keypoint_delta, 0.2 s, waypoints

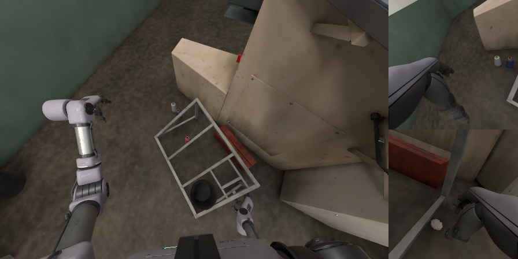R 325 1039 -111, -13 96 27, 82 -5 57, 48, tips 15 15 124, 23 78 125, 5 78 125, -14 78 121, -35 79 109. L -463 598 335, 0 100 0, 9 0 -100, 96, tips 15 12 123, 26 -105 124, 5 -106 125, -16 -106 122, -40 -102 103. Base. Camera 1099, 0 93 36, 100 0 0

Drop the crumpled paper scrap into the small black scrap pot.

R493509500506498510496495507t500503500i500498500m500498500r500498500l501497500 L500500500 B500500500
